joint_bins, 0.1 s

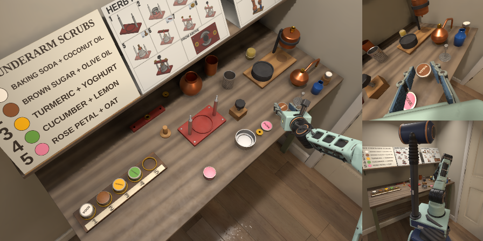R joints 5 41 27 102 -144 19 -48, 736 189 70, 79 20 -57, 25 -97 0, 51. Torso joints 255. Base. Camera -103 410 1174, 51 14 -85, 26 -97 0

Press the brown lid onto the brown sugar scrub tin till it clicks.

127 128 127 128 129 128 128 76 128 128 128 128
